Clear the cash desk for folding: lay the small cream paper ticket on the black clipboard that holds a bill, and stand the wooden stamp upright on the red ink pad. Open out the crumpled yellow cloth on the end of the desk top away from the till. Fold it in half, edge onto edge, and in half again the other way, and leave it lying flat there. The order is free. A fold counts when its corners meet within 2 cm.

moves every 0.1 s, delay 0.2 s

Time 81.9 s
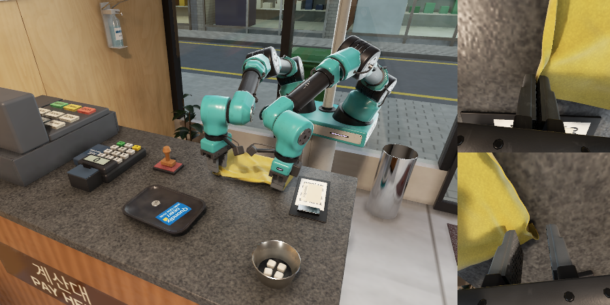C530 R489634456500600500443500418030 L535639435486599507544500590002

hold
hold
R501502494498501501492 L500500500501500502500
R502503488496502502500 L500500500502500505500
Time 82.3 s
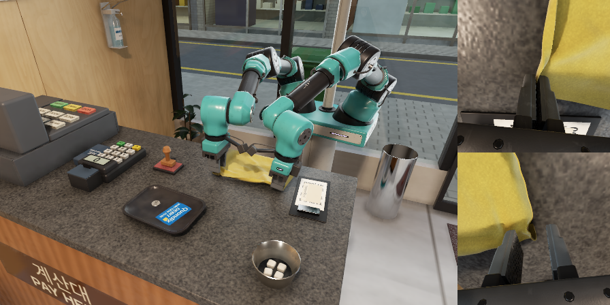C530 R489634456500600500456500410030 L535639435486599507544500590002

R502505484495503503500 L501499500503500506500
R502507484495504503500 L501499500502500505500
R501510489 L500500500501500503500
R501512496
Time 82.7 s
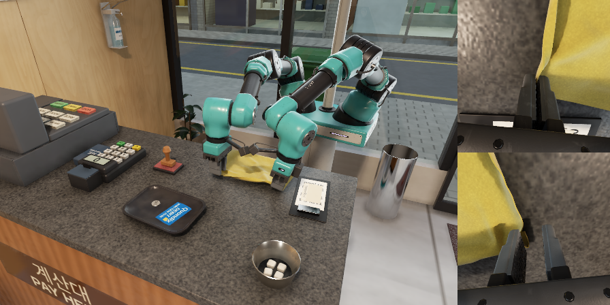C530 R490635452498600495454495411022 L535638436481598509544500590002

R502509503501501499500 L500500500
R505504509503501499500
R506501511504500498500
R506501511504500498500
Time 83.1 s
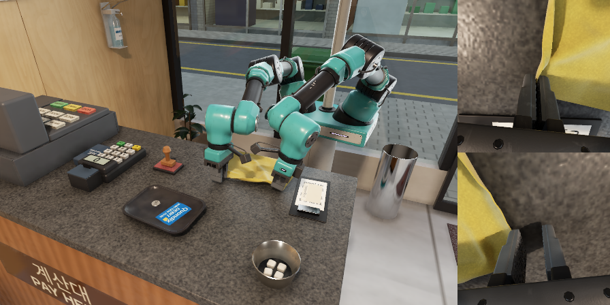C530 R490640450497600494452493413022 L535638435478597510544500590002

R503501511504500498500
R500501509504500497500
R497501506504500497500
R497501504504500498500
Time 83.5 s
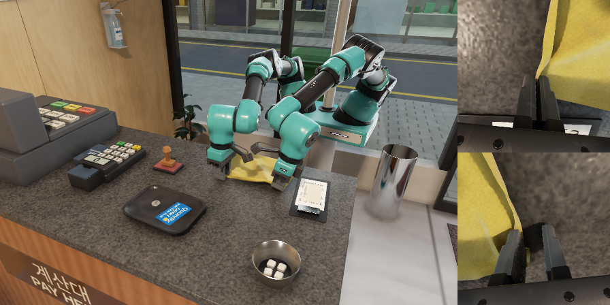C530 R493640454499600499451499413022 L535638435478597510544500590002

R498500502
hold
hold
R500500500
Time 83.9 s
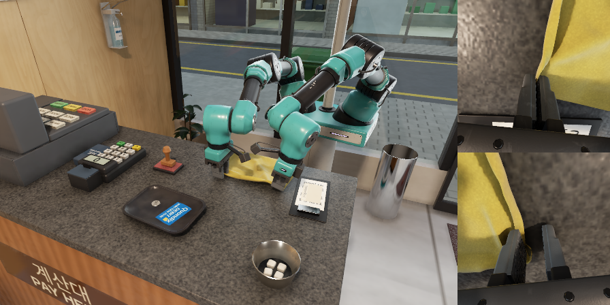C530 R491640456502600504451505413022 L535638435478597510544500590002

hold
R500501500
R500502499
R499502499
R499502499
hold
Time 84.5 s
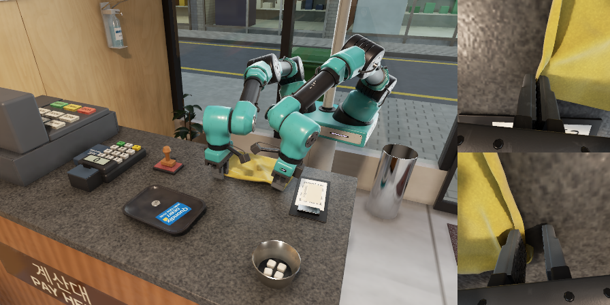C530 R491641456502600504451505413022 L535638435478597510544500590002

R500502500500500500478
R501501502
R503501505
R503501505
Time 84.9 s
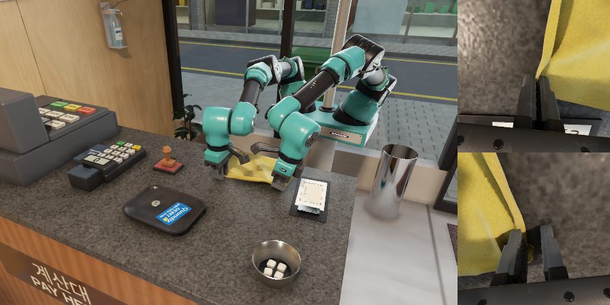C530 R491642456502600504451505413019 L535638436478597510544500590002

R503501505
hold
hold
hold
